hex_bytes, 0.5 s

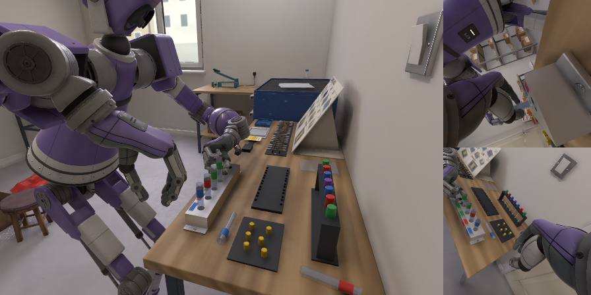R -110 206 332, 0 100 0, 98 0 19, 19, tips 15 30 125, 21 64 125, 4 64 125, -12 64 122. L -14 325 626, 17 30 -94, 98 3 18, 5, tips 15 -32 124, 16 -60 125, 6 -45 65, -10 -42 58. Base. Camera 1190, -1 37 93, 100 2 0

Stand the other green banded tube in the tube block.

800800800800800800CC080080080080080080080080080080080080085E80281E800800800FFF80C7EE7F7800800800800800800800800800800800800
